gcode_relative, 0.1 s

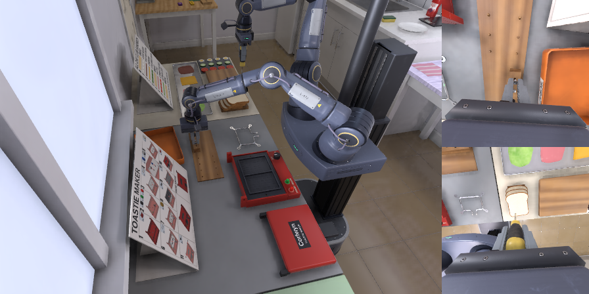R 320 -354 1110, 0 0 -100, 0 -100 0, 29. L 597 -64 879, 0 -1 -100, 100 0 0, 8. Base. Camera 662 840 1691, -14 -71 -69, -98 20 -1

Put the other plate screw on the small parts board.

T1 G91 G1 X0.0 Y0.0 Z0.0 A0.0 B0.0 C0.0 S0.3
T2 G91 G1 X-0.9 Y0.2 Z-2.1 A0.0 B0.0 C0.0 S6.5
